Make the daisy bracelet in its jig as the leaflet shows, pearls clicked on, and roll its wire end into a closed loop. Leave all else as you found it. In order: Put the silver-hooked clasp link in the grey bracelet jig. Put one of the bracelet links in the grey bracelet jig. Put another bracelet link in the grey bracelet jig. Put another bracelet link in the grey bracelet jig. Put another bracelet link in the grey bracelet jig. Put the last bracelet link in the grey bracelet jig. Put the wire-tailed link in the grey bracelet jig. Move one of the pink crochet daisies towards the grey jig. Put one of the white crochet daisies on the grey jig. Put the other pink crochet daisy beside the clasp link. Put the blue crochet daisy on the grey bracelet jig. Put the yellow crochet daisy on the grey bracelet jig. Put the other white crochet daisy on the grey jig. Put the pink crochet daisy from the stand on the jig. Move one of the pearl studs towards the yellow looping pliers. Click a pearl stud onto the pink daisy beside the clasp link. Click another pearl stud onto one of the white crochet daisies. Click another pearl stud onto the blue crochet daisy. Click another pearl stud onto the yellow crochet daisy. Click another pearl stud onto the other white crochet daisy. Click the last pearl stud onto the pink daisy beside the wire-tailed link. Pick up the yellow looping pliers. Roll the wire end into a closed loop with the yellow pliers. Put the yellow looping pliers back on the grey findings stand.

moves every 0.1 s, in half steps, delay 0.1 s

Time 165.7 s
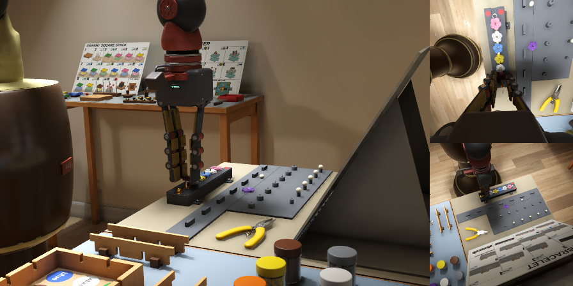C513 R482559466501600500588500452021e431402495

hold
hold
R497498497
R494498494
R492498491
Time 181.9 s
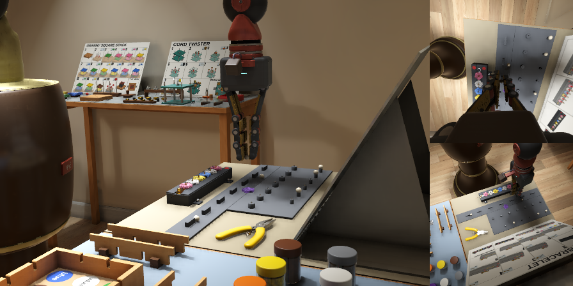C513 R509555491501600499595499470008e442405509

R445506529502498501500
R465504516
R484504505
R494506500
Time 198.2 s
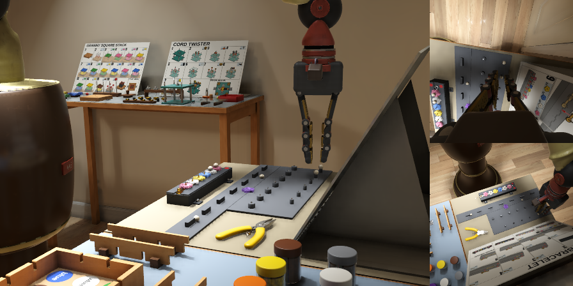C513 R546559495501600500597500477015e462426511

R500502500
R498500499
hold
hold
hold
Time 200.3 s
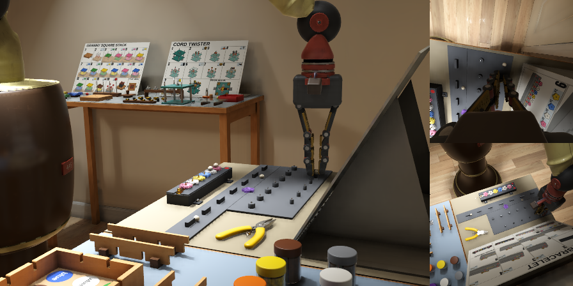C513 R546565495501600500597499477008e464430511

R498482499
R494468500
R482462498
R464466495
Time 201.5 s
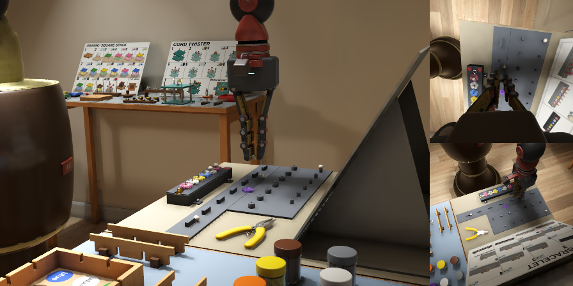C513 R512555490502600500596498471008e445408509

R409500484499504502500
R417508482499506502500
R439508487
R461504492
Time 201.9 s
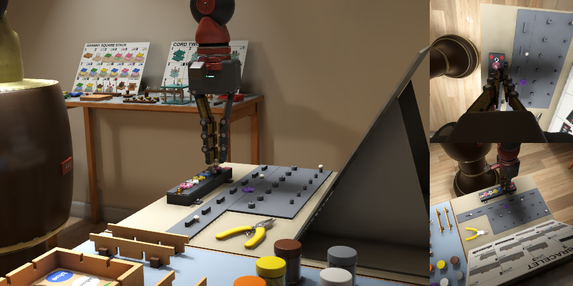C513 R494557487501600500595499468008e436402507

R482502498
R494504500
R498504499
hold
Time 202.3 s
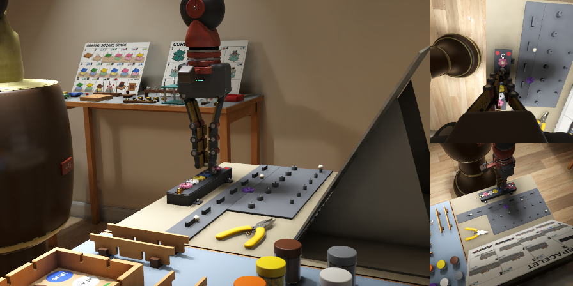C513 R491558486501600499595499467008e435401506

R496498499
hold
hold
hold
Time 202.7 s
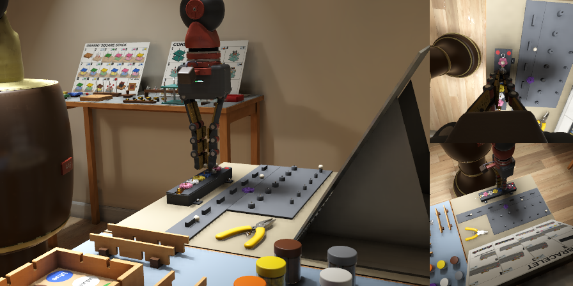C513 R491558486501600499595499468008e435402506

R497498497
R494500494
R492500491
R494500494
R497500497
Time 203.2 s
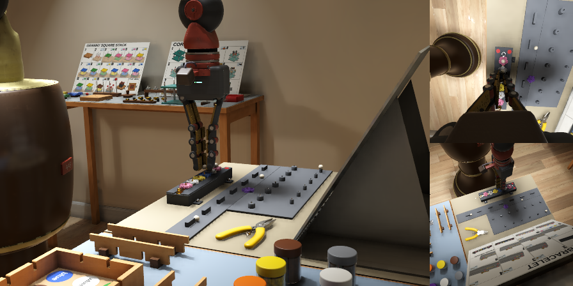C513 R490559485501600500595499468008e435402505

hold
R498500499
R498502499
R498504499
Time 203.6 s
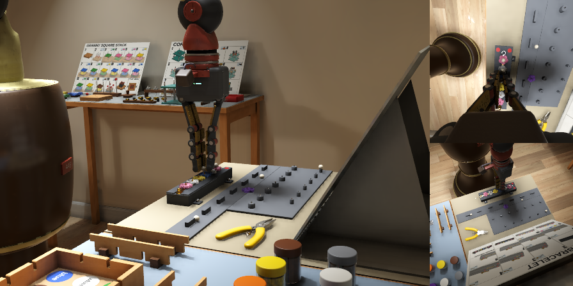C513 R490559484501600499595499468008e435402505

R497502501
R497502501
hold
R498502499
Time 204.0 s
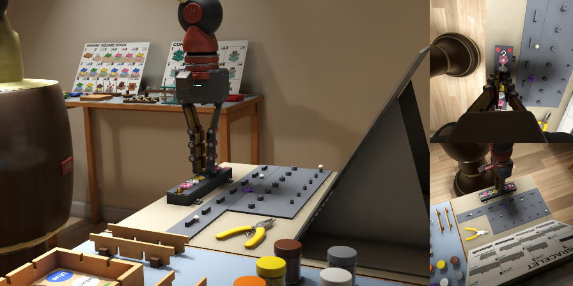C513 R490560484501600499595499468008e435403505

R498500499
R498502499
R498504499
hold
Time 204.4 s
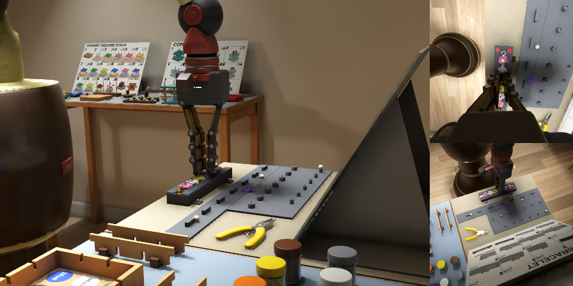C513 R490561484501600499595499468008e436403505

R498498499
hold
hold
hold
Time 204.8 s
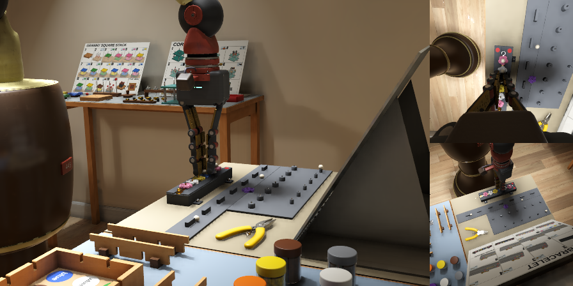C513 R490561484501600499595499468008e436403505

hold
hold
R496498499500500500515
R496498499500500500507
hold
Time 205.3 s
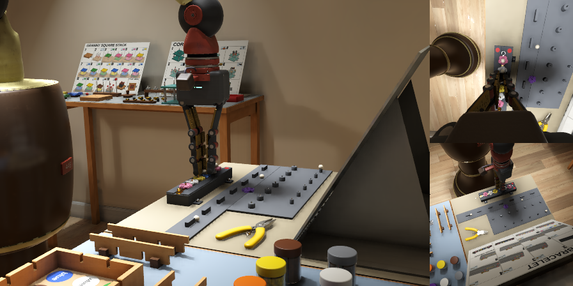C513 R490561484501600500595499468008e436403505

hold
hold
hold
R497498501
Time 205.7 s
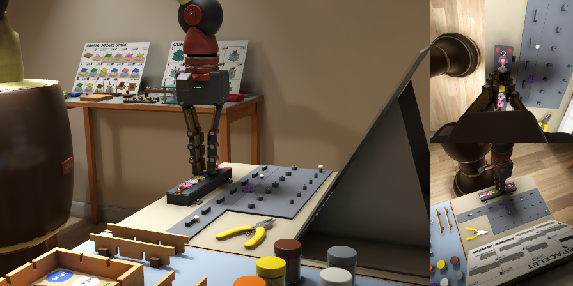C513 R490561484501600500595499468014e436403505

R498488499
R500476500
R511472504
R526480510500498500500
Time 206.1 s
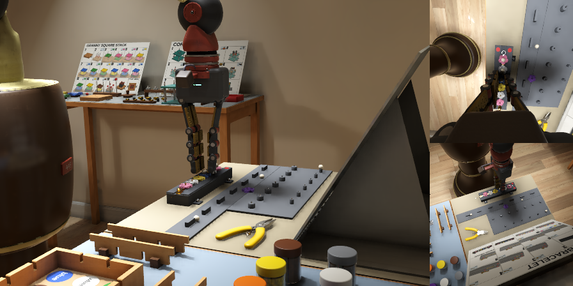C513 R490559484501600499595499468015e435402505

R556488522500494500500
R587492532500492500500
R601494538500490500500
R602494536500488500500
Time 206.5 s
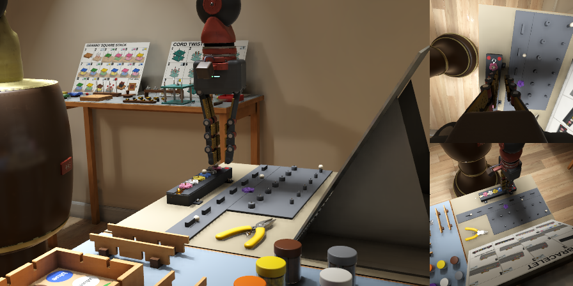C513 R498556487501600499595499470015e439404508

R600494536501488498500
R602494536501490498500
R601496538501490498500
R602498536501490498500
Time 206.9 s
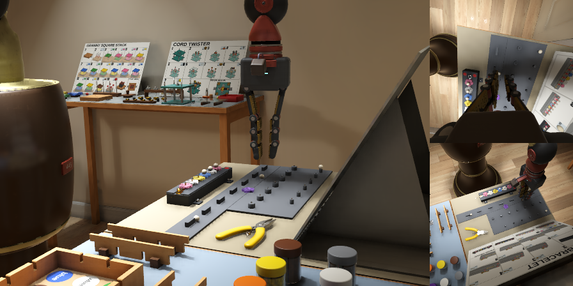C513 R523556495500600499598500478015e450412512

R595502536501490498500
R590508535501490496500
R567510527501492496500
R543504516
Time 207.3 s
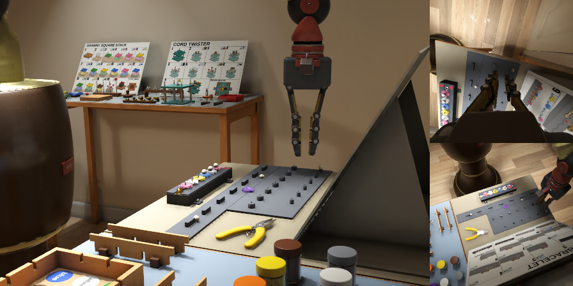C513 R544557502500600499599500485015e461423515

R519504506501498498500
R506506500
R499510497
R499506497
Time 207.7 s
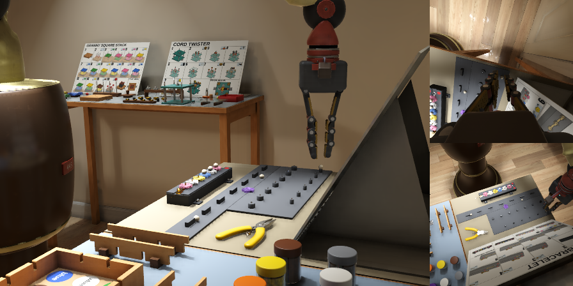C513 R550559505500600500599500488015e464428516

hold
hold
hold
hold
R498504499
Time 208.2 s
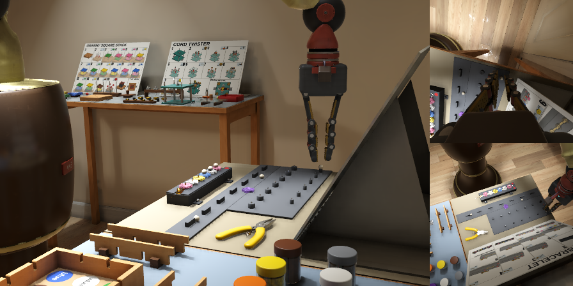C513 R550560505501600500599499488015e465429516

R498512499
R497516497
R497514497
R499510497
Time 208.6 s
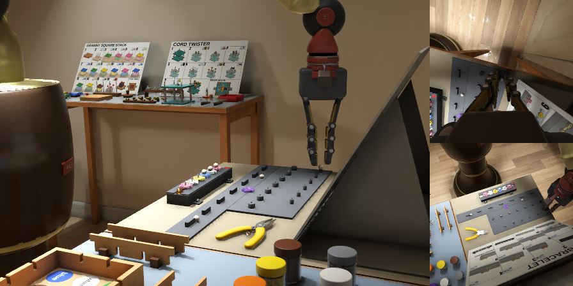C513 R550563504501600500599499488015e465430516

R498504499
hold
R498496499500500500485
hold
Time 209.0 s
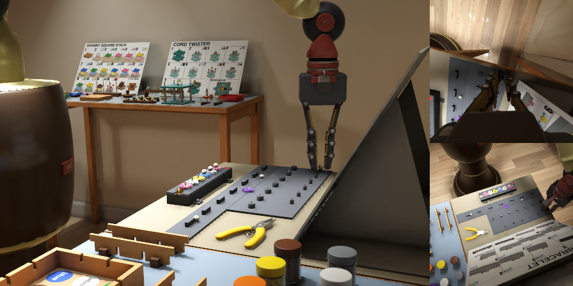C513 R550565504501600500599499488015e466431516

hold
hold
hold
hold
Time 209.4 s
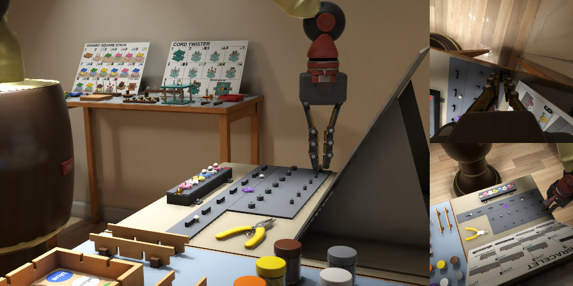C513 R550565504500600500599500488009e466432516

hold
hold
R498494499
R498482499
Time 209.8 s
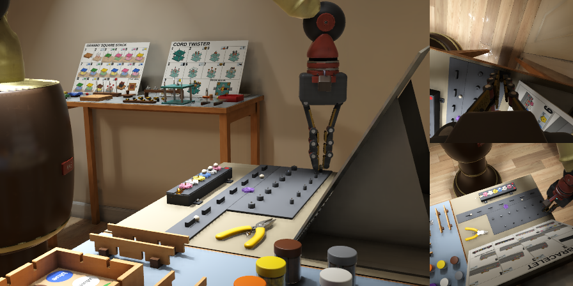C513 R550565504500600500599500488008e466432516

R497466497
R483462493
R467466485500502500500
R440474477500504500500
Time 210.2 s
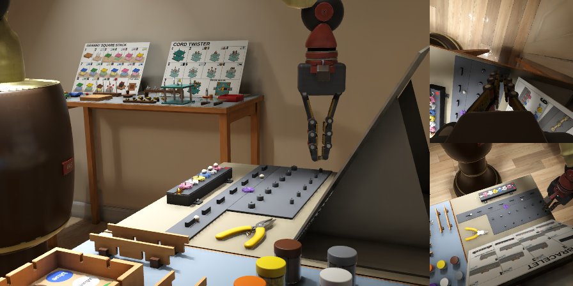C513 R548559504501600500599499488008e464428516

R420474468500506500500
R405484464502508501500
R405490462501508503500
R408496460499506502500
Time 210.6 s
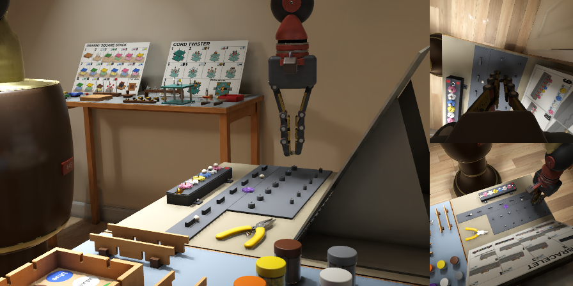C513 R532555498502600500598498483008e455416513

R410498461499506502500
R407498462499506502500
R405498462499508502500
R403496461499508502500
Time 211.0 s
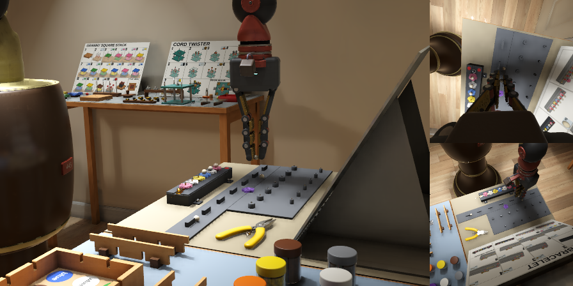C513 R513556490502600500598498479008e446408509

R405496464499506502500
R412500466499506502500
R422508467499506502500
R443508476
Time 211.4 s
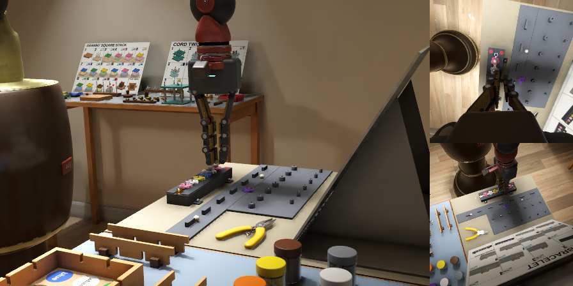C513 R494556483501600500596499474008e436402505

R465504485500502500500
R485502495
R494504500
R500504500
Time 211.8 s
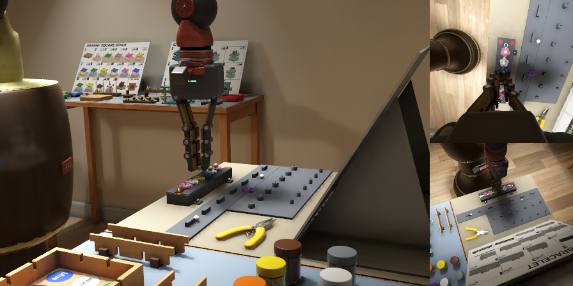C513 R488558480501600500596499472008e433401503

hold
R498498499
hold
hold
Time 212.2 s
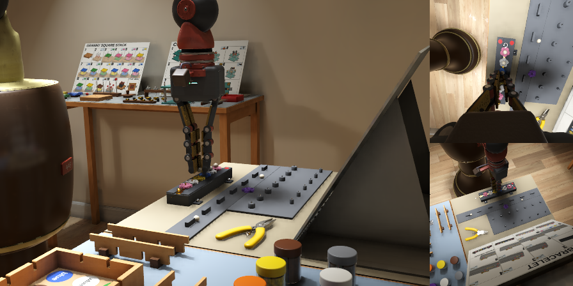C513 R488558480501600500596499472008e433401503

hold
R498498499
R497498495
R496498492
R496498492
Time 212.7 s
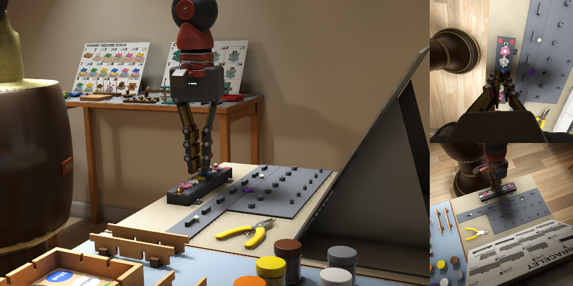C513 R488559479501600500596499472008e433402502

R495498496
R496498499
R498498499
R498502499
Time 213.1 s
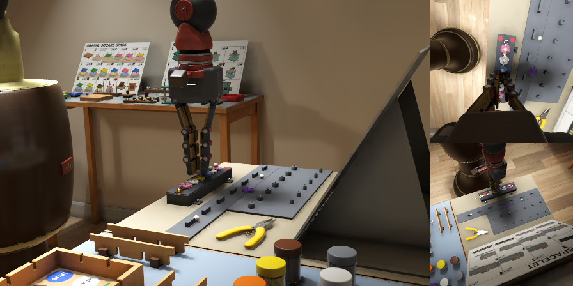C513 R487559479501600500596499472008e433402502

R498504499
R498504499
R498502499
R497502501
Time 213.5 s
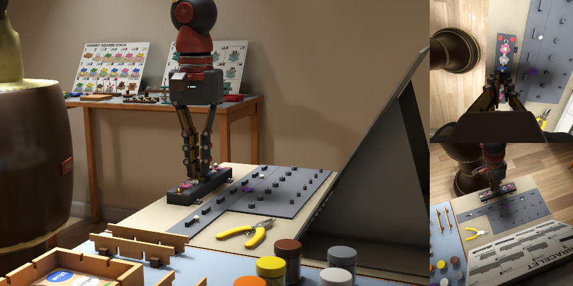C513 R487560478501600500596499472008e434402501

R497502501
R499502502
R499502502
R499504502
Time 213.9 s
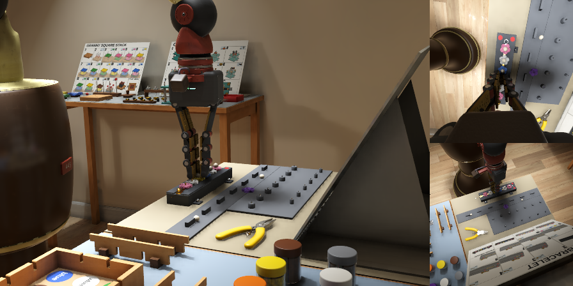C513 R487561478501600500596499472008e434403501

hold
R497498501
hold
hold
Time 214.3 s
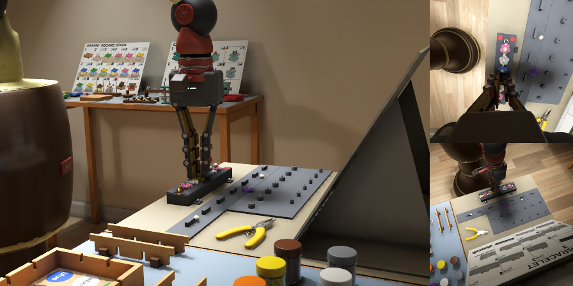C513 R487561478501600500596499472008e434403501

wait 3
R497498501500500500514
R497498501500500500507
hold
hold
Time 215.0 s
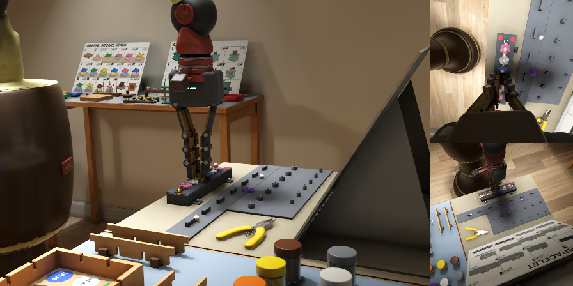C513 R487561478501600500596499472008e434403501

hold
hold
R500494500
R500484500
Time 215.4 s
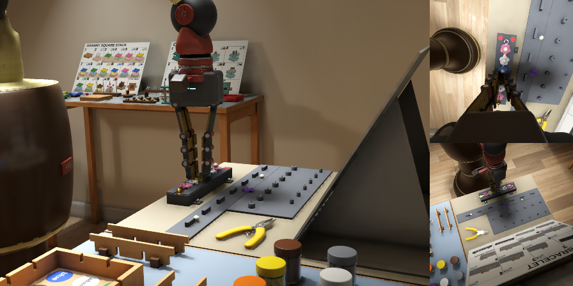C513 R487561479501600500596499472015e434403501

R500474500500502500500
R501476503500512500500
R509486505500526500500
R520492509500546500500
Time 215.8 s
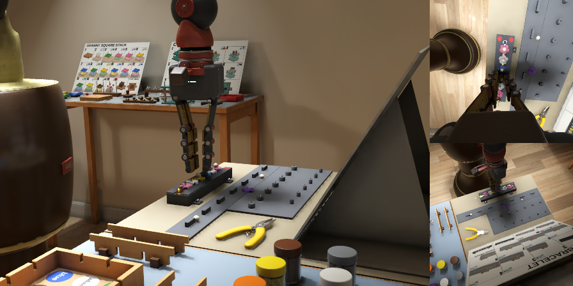C513 R488557479501600500595499469015e433401502

R530490512500564500500
R531490516500572500500
R528492517500574500500
R526494517500576500500
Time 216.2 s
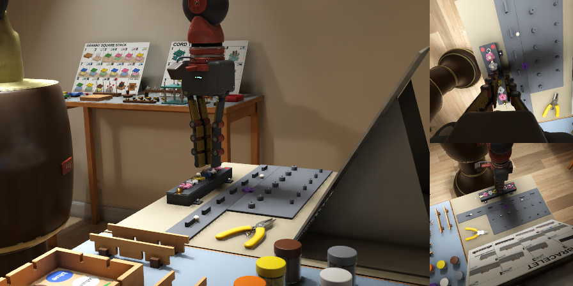C513 R492556480501600499579499439015e435402504

R529494515500576500500
R531496516500576500500
R531498516500574500500
R531496516501574498500
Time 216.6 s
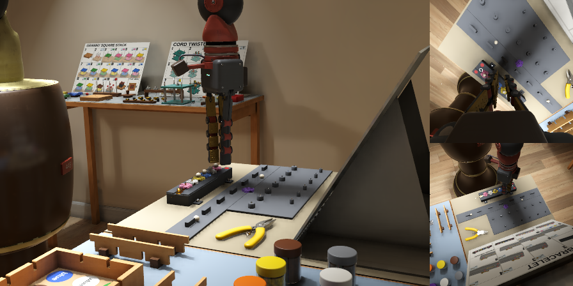C513 R499556484500600499530499405015e438403505

R529498515501576498500
R529496515501576498500
R529498515500574500500
R529502515500574500500
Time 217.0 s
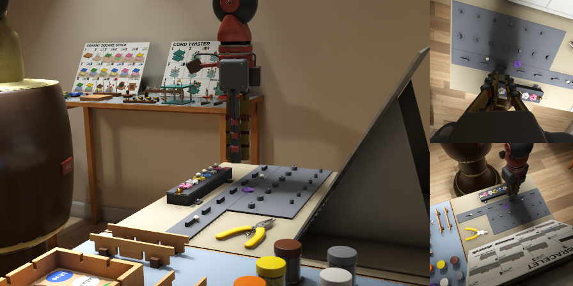C513 R505556488500600499477499403015e441405507

R528506517500576500500
R529510515501576498500
R529512515501574498500
R527512515500570500500
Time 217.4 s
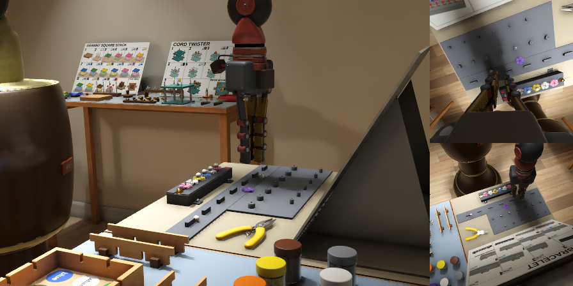C513 R512557492499600499430499429015e446409508

R523508514500562500500
R518504510501546498500
R511500506501530498500
R504502501
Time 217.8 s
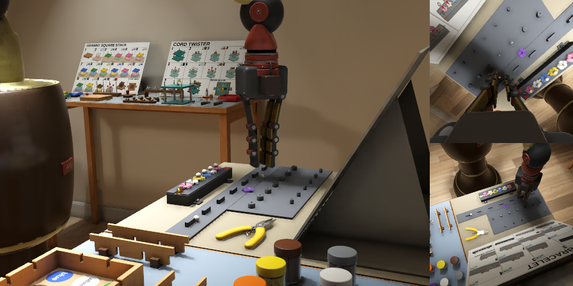C513 R518560495498600500406498465015e449412510

R500506500500504500500
R498508499
R500504500
hold
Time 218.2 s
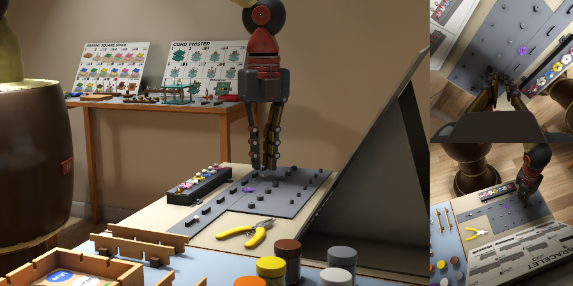C513 R518561495498600500404498471015e450414509

hold
hold
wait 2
R496506499
R496514499
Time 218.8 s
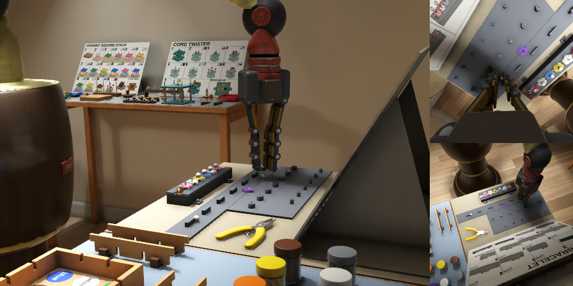C513 R519562495498600500404499471015e451414509

R496518499
R498516499
R496512501
R497506501
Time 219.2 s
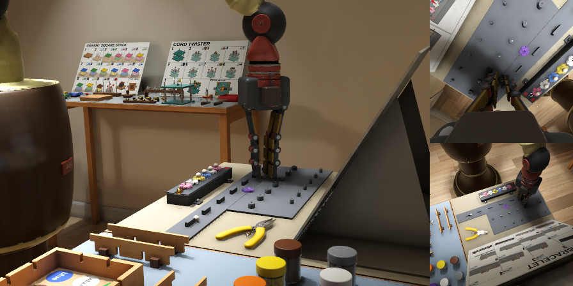C513 R518565495498600500404498471015e452416509

hold
hold
R498498499501500498485
hold
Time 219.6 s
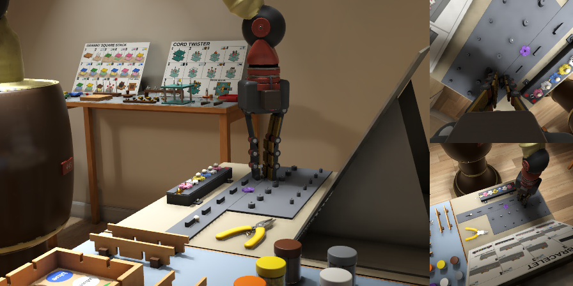C513 R518567495498600500404498471015e452417509

hold
hold
hold
hold
hold
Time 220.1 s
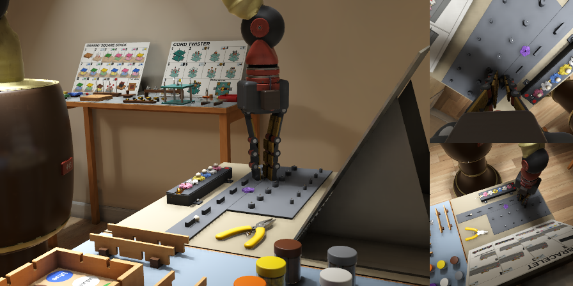C513 R518567495499600500404499471015e452417509

hold
R498496499
hold
R498494499
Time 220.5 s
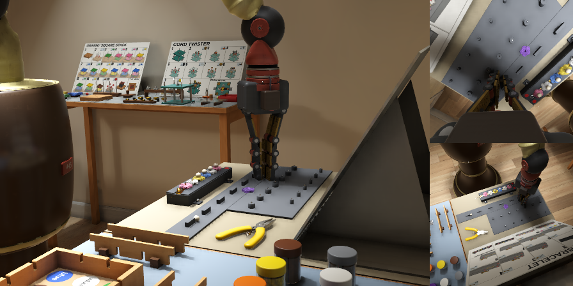C513 R518567495499600500404499471008e452417509

R498480499
R496466499
R486462491500504500500
R473464481500508500500
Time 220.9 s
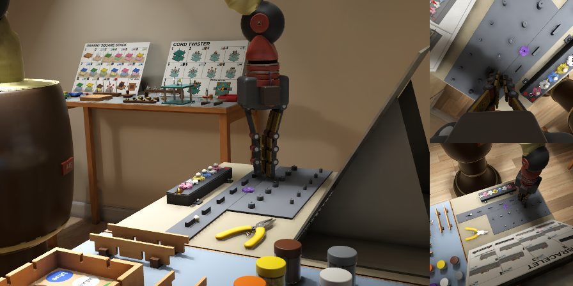C513 R518564495499600500404499471008e451415509

R454464467500514500500
R437464453499520502500
R428476448499522502500
R427490445499522502500
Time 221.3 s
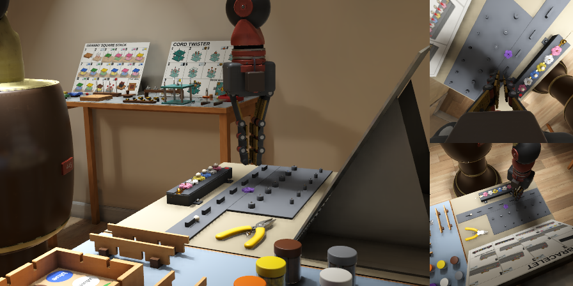C513 R510557489500600500402500480008e444407507

R427498445499522502500
R426502447499522502500
R428504450500522500500
R433506454498520499500
